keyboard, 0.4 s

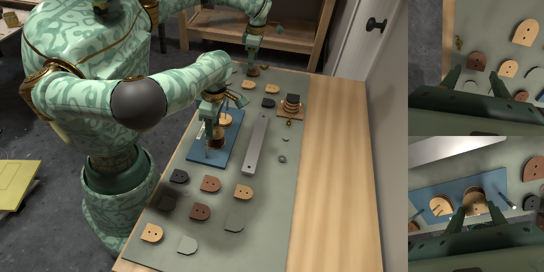R 22 607 648, 0 100 0, -31 0 -95, 53. L 186 618 1045, 1 100 0, -31 0 -95, 65. Base. Camera 686, 0 70 71, 100 0 0

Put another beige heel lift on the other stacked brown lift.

R> f9 x10
